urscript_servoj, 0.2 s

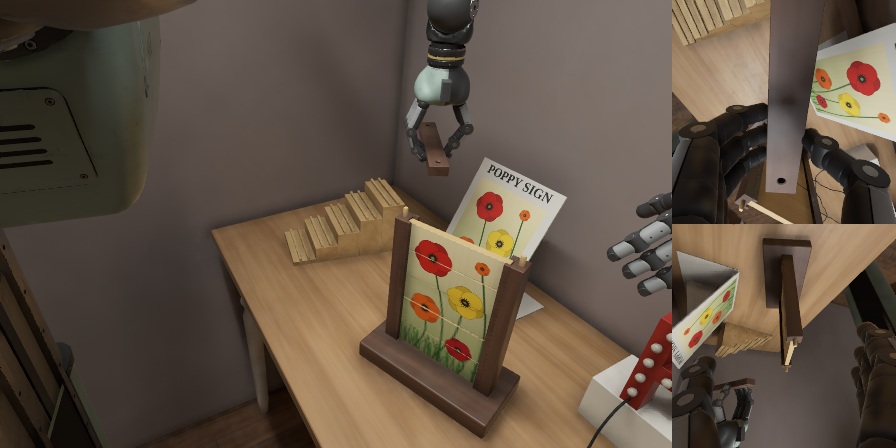R joints 104 13 -142 54 -33 75 -63, 627 -112 1130, -38 48 -79, -78 -62 0, 126, tips 0 -75 145, 23 74 147, 0 74 147, -23 74 147. L joints 107 40 -117 96 -72 10 -57, 557 258 1099, 0 0 -100, 93 -37 0, 29, tips 0 25 144, 23 -22 146, 0 -21 146, -23 -21 147. Torso joints 906. Base. Camera 173 -411 1399, 24 82 -53, 96 -28 0
servoj([1.8156, 0.2263, -2.4858, 0.9346, -0.5781, 1.3174, -1.0921]) # right
rq_move(0) # right
set_thumb([0.000, -0.075, 0.145]) # right
set_index([0.023, 0.074, 0.147]) # right
set_middle([0.000, 0.074, 0.147]) # right
set_ring([-0.023, 0.074, 0.147]) # right
servoj([1.8634, 0.7021, -2.0498, 1.6793, -1.2608, 0.1815, -0.9921]) # left
rq_move(197) # left
set_thumb([0.000, 0.025, 0.144]) # left
set_index([0.023, -0.022, 0.146]) # left
set_middle([0.000, -0.021, 0.146]) # left
set_ring([-0.023, -0.021, 0.147]) # left
set_torso([0.906])
set_base([0.000, 0.000, 0.0000])

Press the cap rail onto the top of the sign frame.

servoj([1.8179, 0.2277, -2.4849, 0.9377, -0.5792, 1.3162, -1.0920]) # right
servoj([1.8811, 0.6495, -2.0424, 1.7133, -1.2594, 0.1965, -0.7510]) # left
rq_move(228) # left
set_thumb([0.000, 0.006, 0.138]) # left
set_index([0.023, -0.013, 0.144]) # left
set_middle([0.000, -0.011, 0.143]) # left
set_ring([-0.023, -0.010, 0.144]) # left
